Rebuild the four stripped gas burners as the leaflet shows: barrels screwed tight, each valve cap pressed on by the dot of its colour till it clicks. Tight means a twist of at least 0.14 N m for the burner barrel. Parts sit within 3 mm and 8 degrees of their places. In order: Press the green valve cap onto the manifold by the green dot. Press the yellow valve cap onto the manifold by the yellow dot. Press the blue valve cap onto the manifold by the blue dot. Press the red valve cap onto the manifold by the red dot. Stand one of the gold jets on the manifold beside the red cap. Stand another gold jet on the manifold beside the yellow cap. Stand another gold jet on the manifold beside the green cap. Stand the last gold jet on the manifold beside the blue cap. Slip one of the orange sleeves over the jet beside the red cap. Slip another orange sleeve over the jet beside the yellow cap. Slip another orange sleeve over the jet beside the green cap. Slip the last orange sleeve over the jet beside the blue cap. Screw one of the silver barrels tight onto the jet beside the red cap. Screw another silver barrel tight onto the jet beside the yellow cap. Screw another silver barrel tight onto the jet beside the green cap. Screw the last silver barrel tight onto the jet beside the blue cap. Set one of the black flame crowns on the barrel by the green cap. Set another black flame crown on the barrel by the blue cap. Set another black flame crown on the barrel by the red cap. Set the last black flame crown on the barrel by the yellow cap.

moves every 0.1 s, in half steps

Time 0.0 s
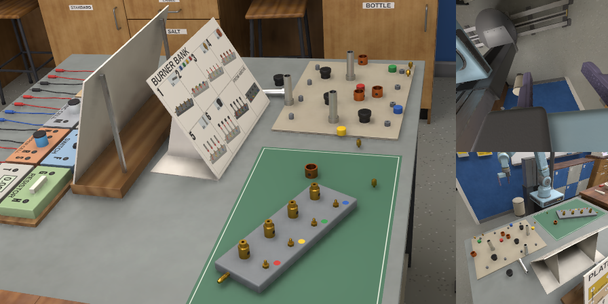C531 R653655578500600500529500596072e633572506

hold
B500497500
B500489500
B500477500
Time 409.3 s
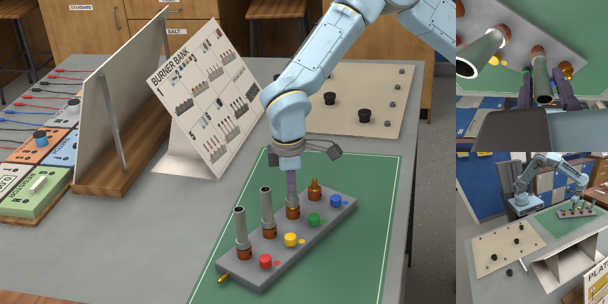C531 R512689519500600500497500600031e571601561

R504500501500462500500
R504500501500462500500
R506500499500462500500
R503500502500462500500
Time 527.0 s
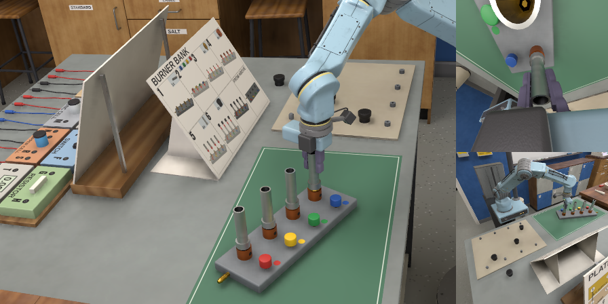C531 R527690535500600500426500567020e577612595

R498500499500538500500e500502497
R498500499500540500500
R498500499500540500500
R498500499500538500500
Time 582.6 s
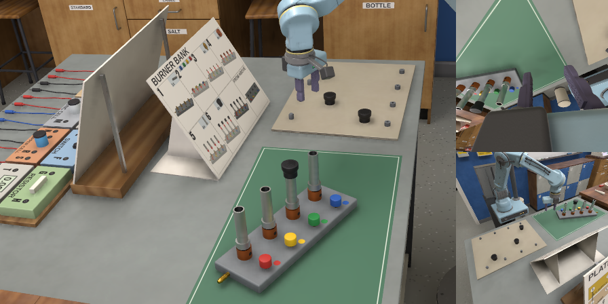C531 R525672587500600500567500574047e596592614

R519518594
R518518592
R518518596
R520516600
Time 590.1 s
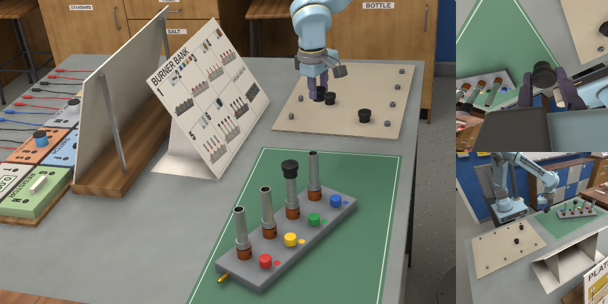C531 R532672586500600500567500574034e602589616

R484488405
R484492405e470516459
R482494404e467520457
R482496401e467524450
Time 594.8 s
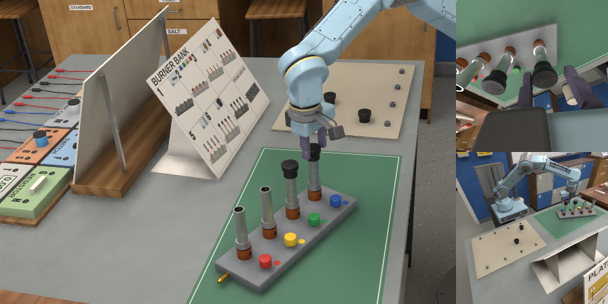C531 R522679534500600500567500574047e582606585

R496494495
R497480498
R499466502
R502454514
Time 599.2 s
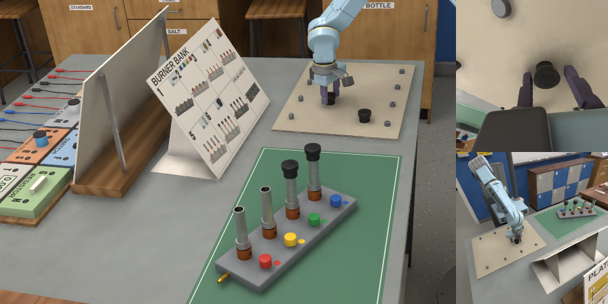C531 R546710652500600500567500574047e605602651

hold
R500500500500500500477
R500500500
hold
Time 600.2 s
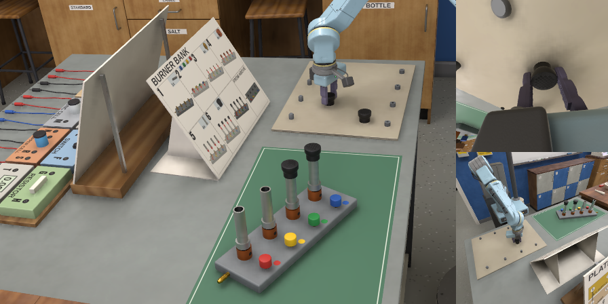C531 R546710652500600500567500574034e604602651

R498466499
R498452499
R498444496
R490438486e522474486
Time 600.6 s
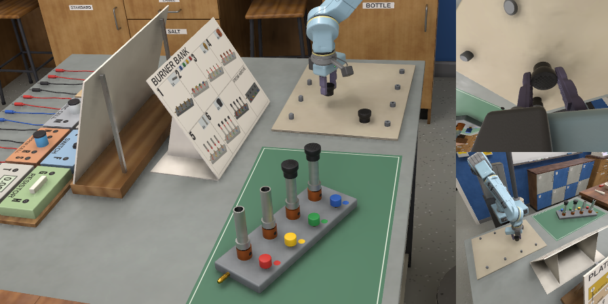C531 R546702652500600500567500574034e608597648

R483434468
R475438453
R468440438
R464442430
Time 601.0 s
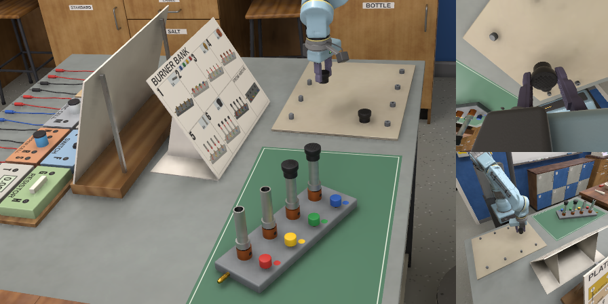C531 R540687642500600500567500574034e610592641

R463444432
R468448438
R471452445
R473454451
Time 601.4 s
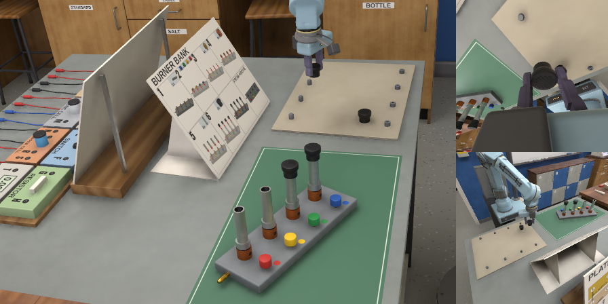C531 R533675628500600500567500574034e607590633

R475462455e490500483
R480472463
R485482472
R493490483
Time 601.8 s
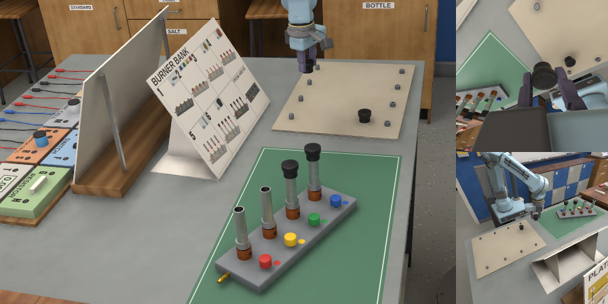C531 R529668620500600500567500574034e605590629

hold
hold
hold
B500501500
B500507500
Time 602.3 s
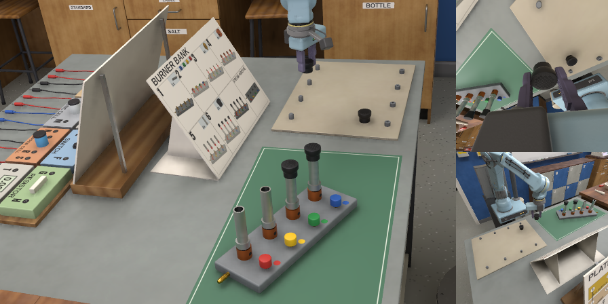C531 R529668619500600500567500574034e605590629

B500517500
B500530500
B500541501
B500549501
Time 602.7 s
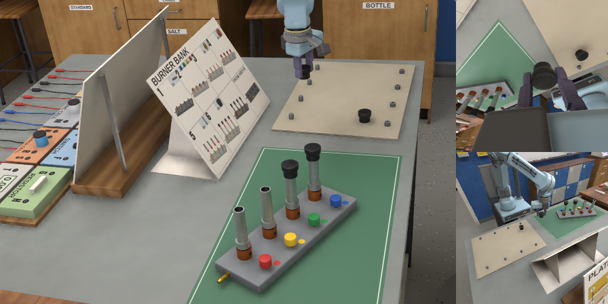C531 R526668610500600500567500574034e601590618

B500556501
B500561501
B500562501
B500560500
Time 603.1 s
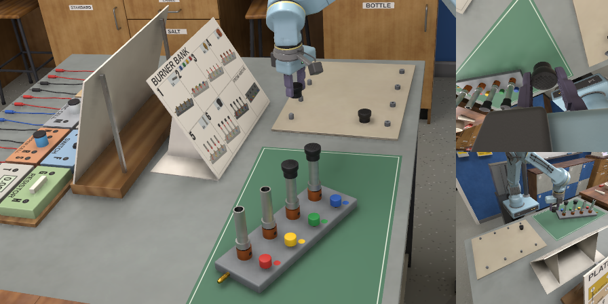C531 R517668582500600500567500574034e594590593

B500556500
B500550501
B500541501
B500531500
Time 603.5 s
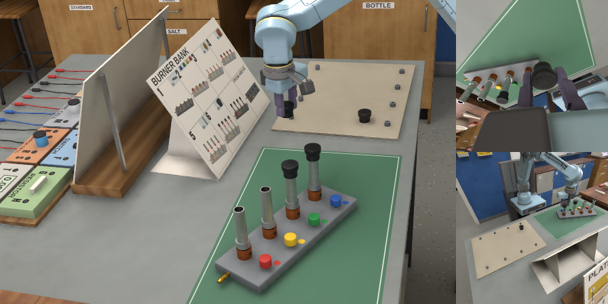C531 R511668561500600500567500574034e587590571

B500520500
hold
hold
hold
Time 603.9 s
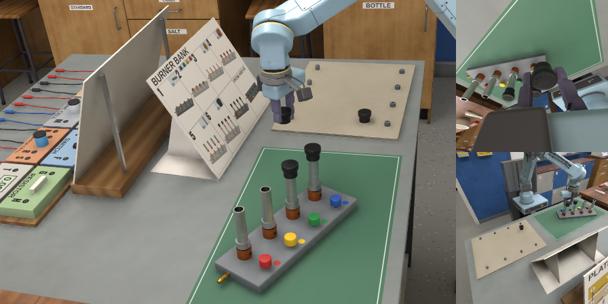C531 R509668556500600500567500574034e586590566

hold
hold
hold
R495500486
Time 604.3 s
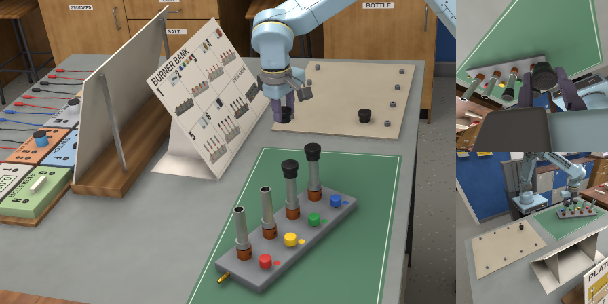C531 R509668556500600500567500574034e586590567

R489502470
R483502456
R479502448
R472502436
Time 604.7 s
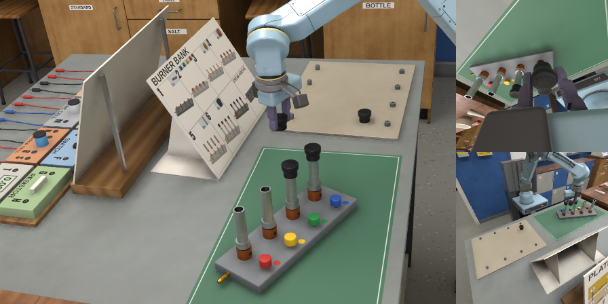C531 R506668547500600500567500574034e582591562

R468502425
R464500417
R460500412
R461502408e456532456
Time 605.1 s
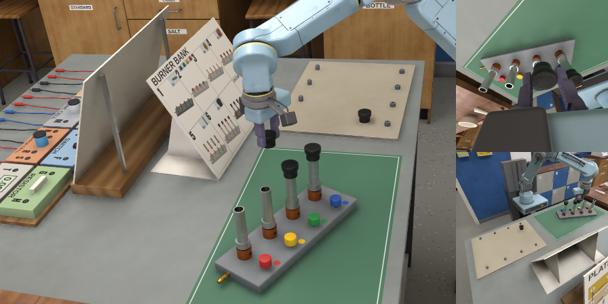C531 R498668530500600500567500574034e573596553

R463502407e457534454
R465502408
R463504407
R463504414
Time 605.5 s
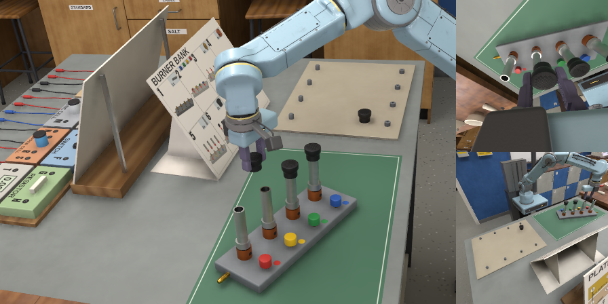C531 R490669509500600500567500574034e564604541

R463504421
R468504425
R474508434
R483516456
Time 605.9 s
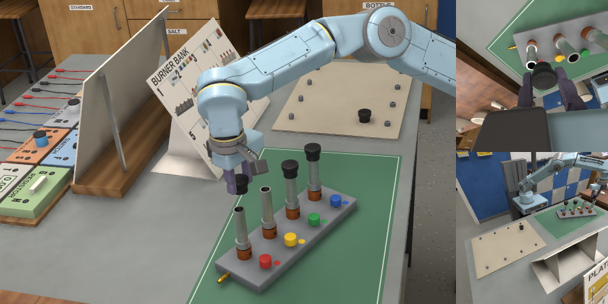C531 R483670493500600500567500574034e557614528

R490524473
R495524486
R499518494
R500510500
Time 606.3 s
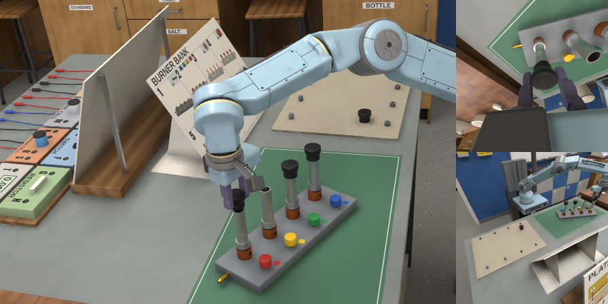C531 R482675489500600500567500574034e555617525

hold
hold
hold
R503502500
R503504500
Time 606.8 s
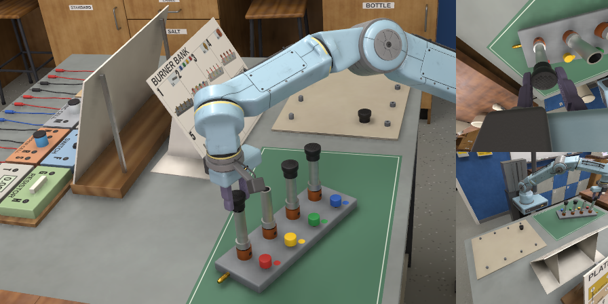C531 R482676489500600500567500574034e555617525

R503506500
R500506500
R500506500
hold
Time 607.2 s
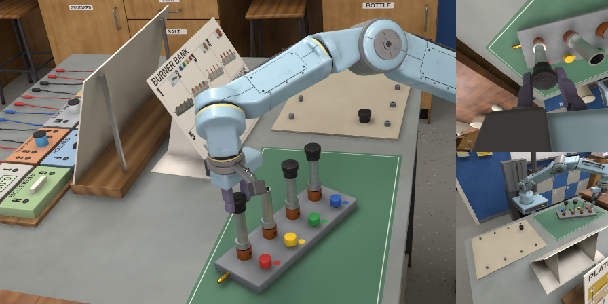C531 R482677489500600500567500574034e555617526

R500506503
R499506502
R500504500
hold
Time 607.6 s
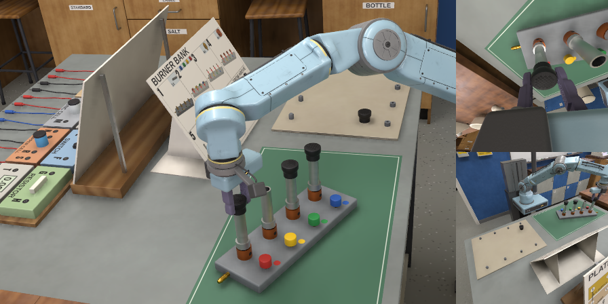C531 R482678489500600500567500574034e555618526

hold
hold
R500502500
R502506501
R500508500
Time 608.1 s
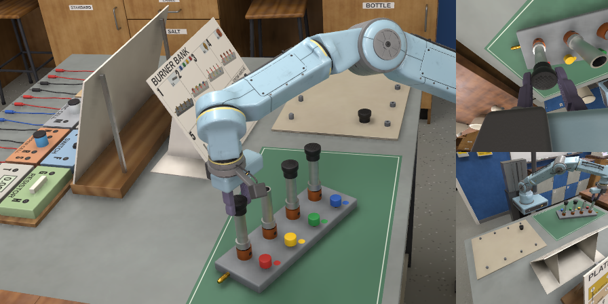C531 R482679489500600500567500574034e555617526

R500508500
R500508500
R499508502
R499506502
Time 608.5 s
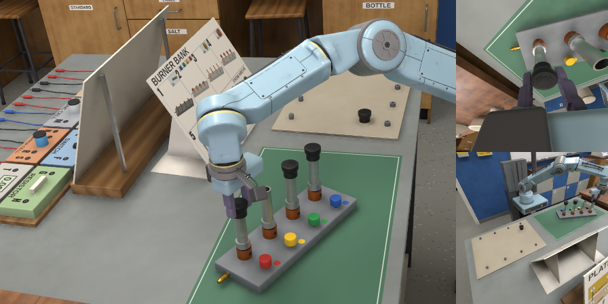C531 R482680489500600500567500574034e554618526

R499508502e495506506
R499510502
hold
hold
R499504502
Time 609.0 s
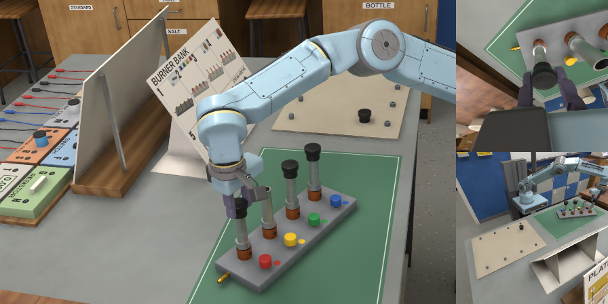C531 R482680489500600500567500574034e554618527

R499502502500500500514
R499500502500500500513
R500500500
hold
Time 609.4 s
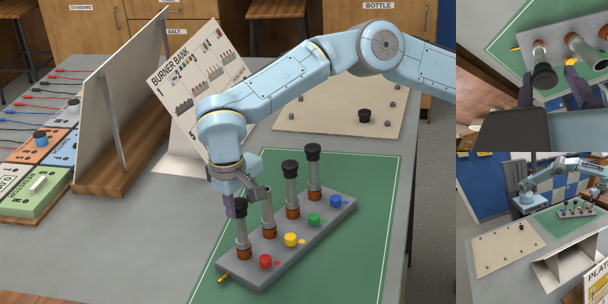C531 R482680490500600500567500574047e554618527

hold
R497498498
R496494495
R496482495
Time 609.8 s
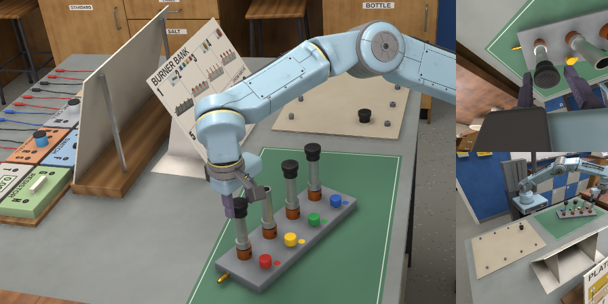C531 R482679489500600500567500574047e554619526

R498466499
R504454505
R512450514
R526462539
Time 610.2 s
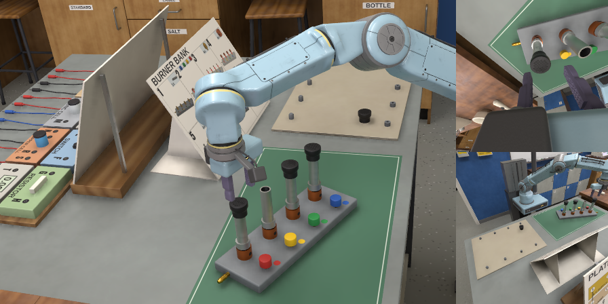C531 R483669491500600500567500574047e556615526

R540482564
R549494580
R552498585e547444576
R553498587e547450571
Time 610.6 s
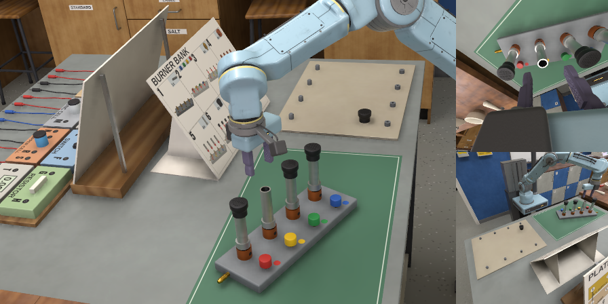C531 R494668508500600500567500574047e565602540

R552496589e553452563
R551496583e553458553
R551498583e552462547
R552500585e554466544
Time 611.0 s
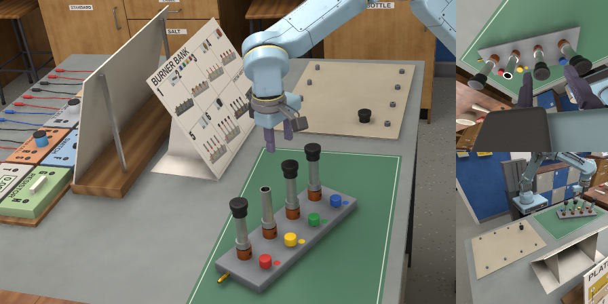C531 R505668527500600500567500574047e577592553

R554500586e554468541
R555502584
R554500583
R552498582
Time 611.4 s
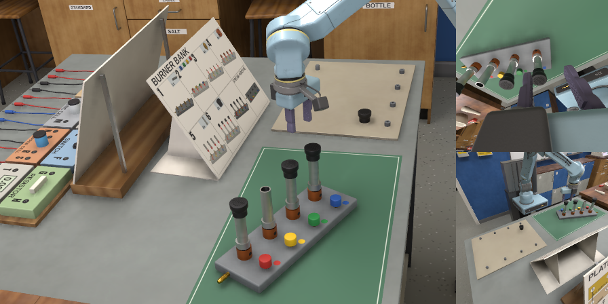C531 R516668543500600500567500574047e589585561

R552500585
R552506585
R554514583e543488529
R552522582
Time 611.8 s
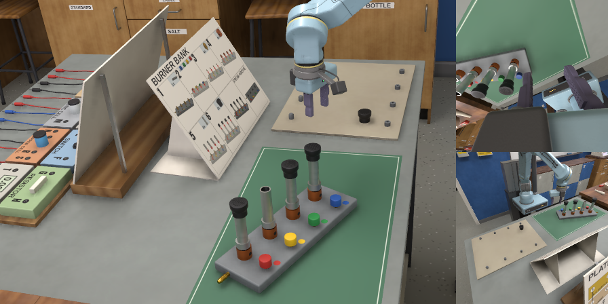C531 R529670564500600500567500574047e600581566

R552528585
R550530581
R550532581
R550530581
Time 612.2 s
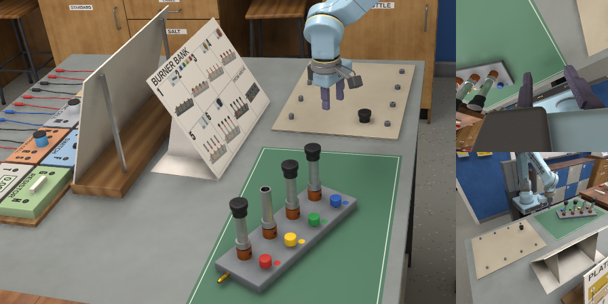C531 R540677582500600500567500574047e607581572

R550530581
R550530581e526508539
R549530580
R550530581
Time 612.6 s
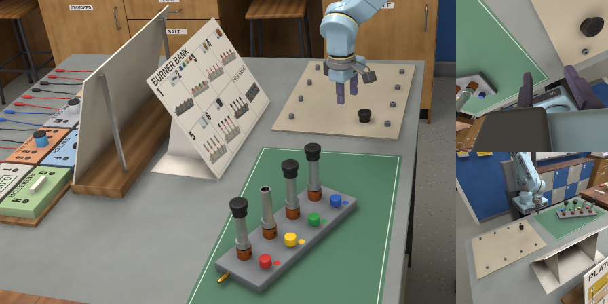C531 R551683600500600500567500574047e613582580

R548532577
R548530577
R548530574
R542534565
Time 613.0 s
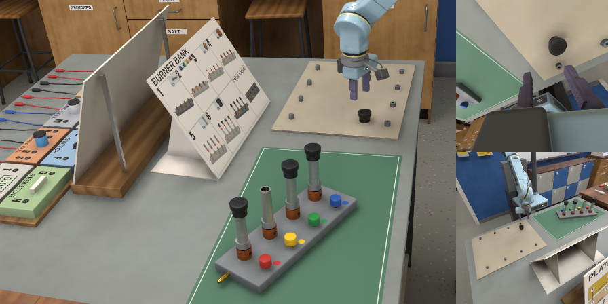C531 R562690616500600500567500574047e617585588

R531538549
R519544528e501524536
R507544510
R499536502
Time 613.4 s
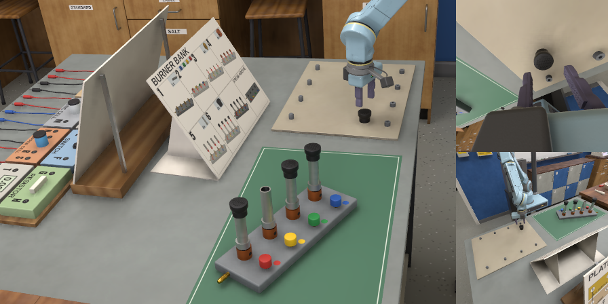C531 R565700622500600500567500574047e617590596

R498526499
R500514500
hold
hold
hold
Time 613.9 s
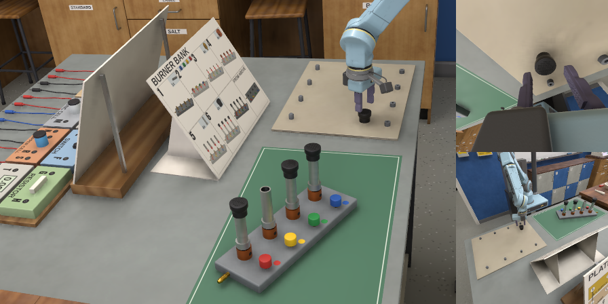C531 R565702622500600500567500574047e616592597

R502506501
R502512501
R503518500
R503520500
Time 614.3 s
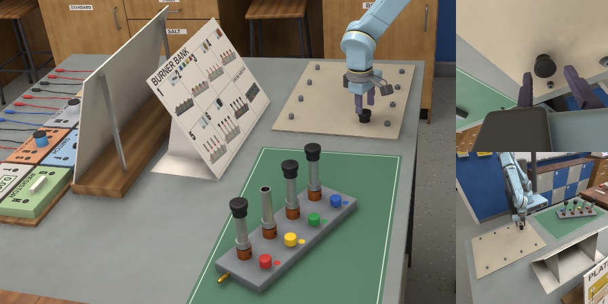C531 R565704622500600500567500574047e615593598

R500522500
R500522500
R500518500
R502512501
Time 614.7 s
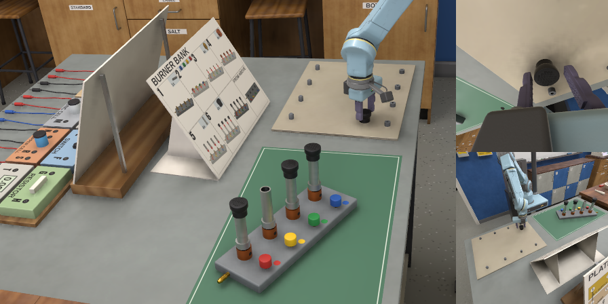C531 R565709622500600500567500574047e613595600

R502506501
hold
hold
R500500500500500500477
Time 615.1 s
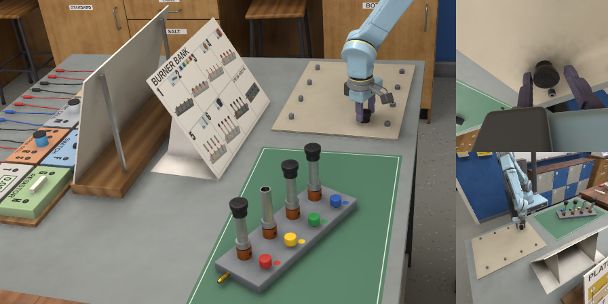C531 R566710622500600500567500574047e613596601

hold
hold
hold
hold
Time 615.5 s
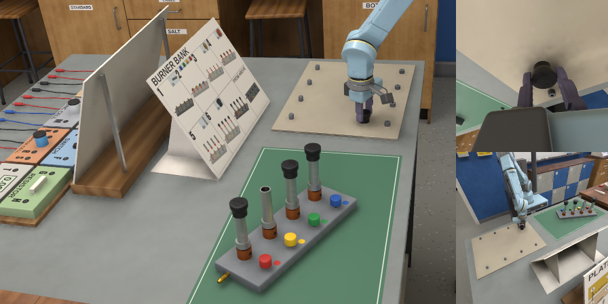C531 R566710622500600500567500574034e613596601

hold
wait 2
R500484500
R497468500
R500452500
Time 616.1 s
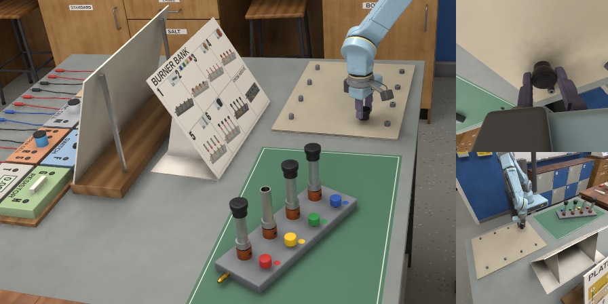C531 R566708622500600500567500574034e614594599

R500444497
R493436485
R481434469
R469442448e503472458
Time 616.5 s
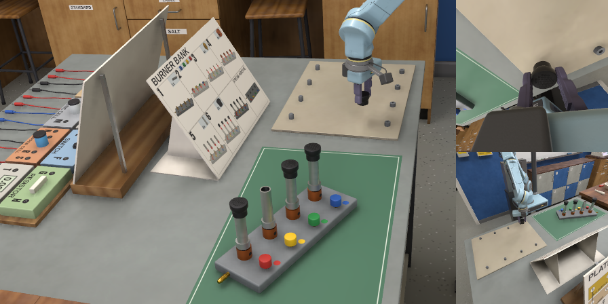C531 R564693619500600500567500574034e618587591

R459452431
R455462423
R453466422
R453466422
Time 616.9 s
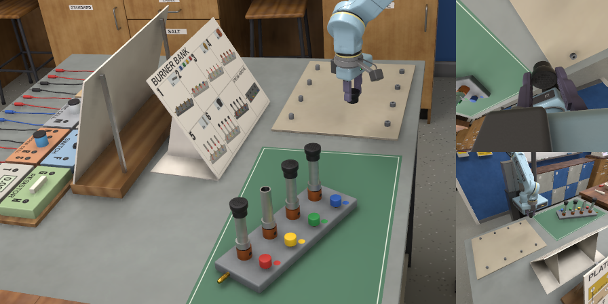C531 R554684602500600500567500574034e615582581

R450466422
R450468422
R451468420e481494472
R455470418e482496474
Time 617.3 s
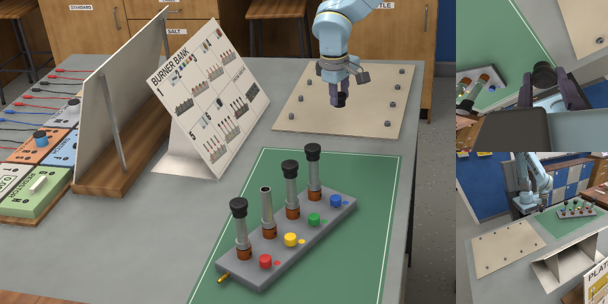C531 R543676585500600500567500574034e610580573

R456468417
R454468417
R451470420
R450474422
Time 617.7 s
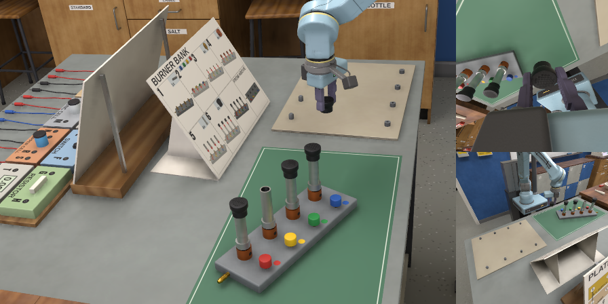C531 R533669567500600500567500574034e605580567

R448478418
R451486418
R451496418e453518483
R451502420e450522484
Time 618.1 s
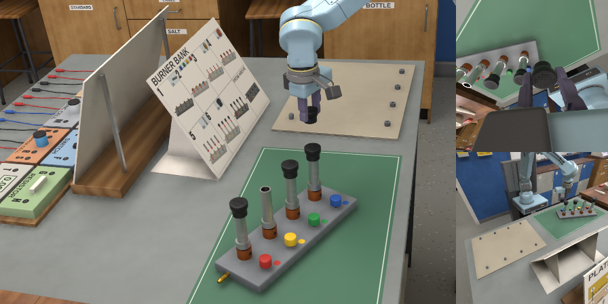C531 R522666549500600500567500574034e596582562

R449504417e446524479
R449500417
R449498417
R448498415
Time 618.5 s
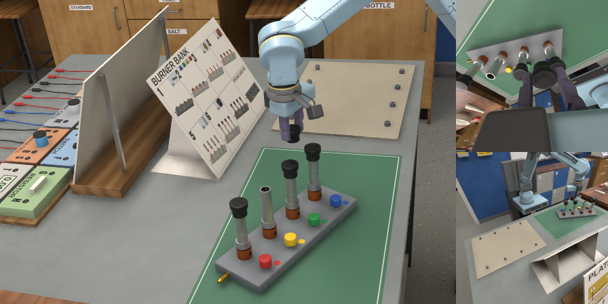C531 R511666530500600500567500574034e583588556

R449500414
R452500419
R456502424
R462508433e457536464
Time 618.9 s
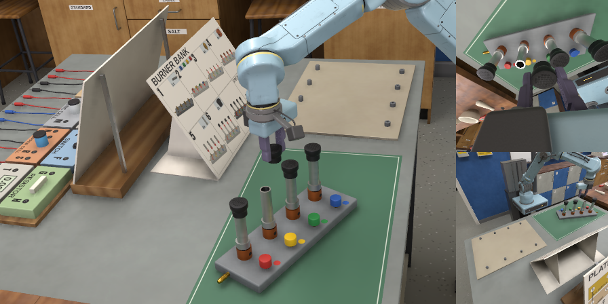C531 R500666512500600500567500574034e572596545

R470516446
R482526467
R493534483
R498530496
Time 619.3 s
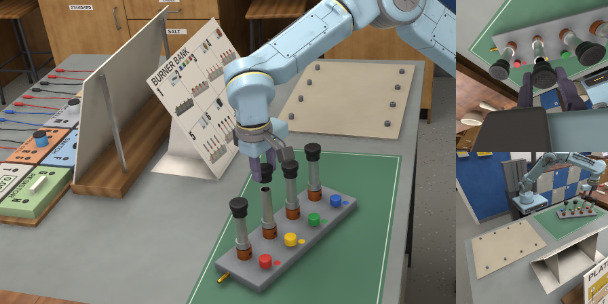C531 R496672504500600500567500574034e566601541

R498522499
hold
hold
R502500501
hold
